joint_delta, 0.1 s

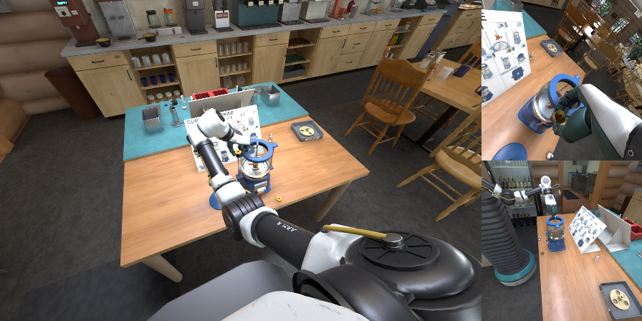R joints 40 -9 64 -44 -101 81, 564 -256 287, 0 2 -100, 8 -100 -2, 23, tips 14 26 124, 24 65 125, 5 64 125, -10 43 56, -22 42 51. Torso joints 459. Base. Head -25 48. Camera 64 -36 839, 61 -28 -74, -42 -91 0

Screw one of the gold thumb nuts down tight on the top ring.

R413512666573617190513t500494500i500507500m501508500r500498506l501498505 E501500
